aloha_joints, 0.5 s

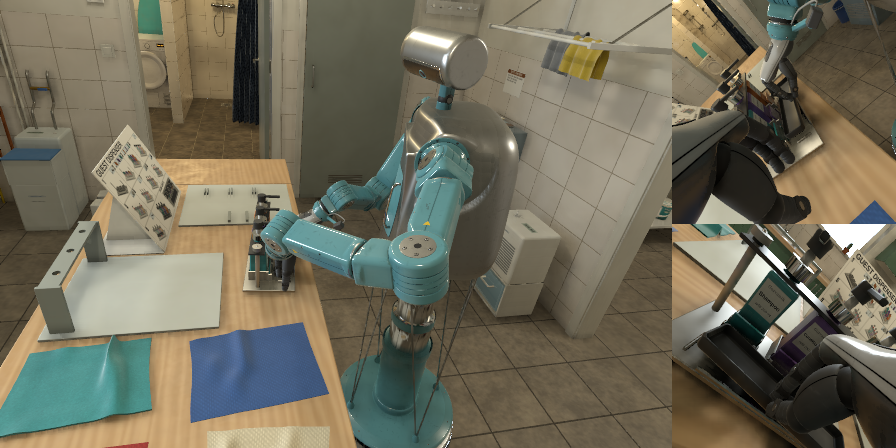R joints 26 -1 -62 104 -16 -89 53, 399 69 46, 12 2 -99, 98 14 12, 0, tips 16 40 124, 20 52 126, 5 52 125. L joints 36 80 -45 114 105 -55 -49, 373 313 123, -1 -1 -100, -35 94 0, 38, tips 15 -20 124, 24 -73 125, 6 -73 125. Torso joints 391. Base. Camera 189 1096 740, 8 -87 -49, -99 -13 8
[0.630, 1.397, -0.780, 1.985, 1.830, -0.964, -0.851, 0.39, 0.015, -0.020, 0.124, 0.024, -0.073, 0.125, 0.006, -0.073, 0.125, 0.455, -0.025, -1.079, 1.809, -0.287, -1.557, 0.920, 0.00, 0.016, 0.040, 0.124, 0.020, 0.052, 0.126, 0.005, 0.052, 0.125, 0.391, 0.000, 0.000, 0.000]

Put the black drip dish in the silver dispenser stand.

[0.630, 1.397, -0.780, 1.985, 1.830, -0.964, -0.850, 0.40, 0.015, -0.020, 0.124, 0.023, -0.073, 0.125, 0.006, -0.073, 0.125, 0.453, -0.013, -1.088, 1.810, -0.292, -1.528, 0.917, 0.00, 0.019, 0.063, 0.113, 0.020, 0.033, 0.117, 0.004, 0.046, 0.121, 0.391, 0.000, 0.000, 0.000]
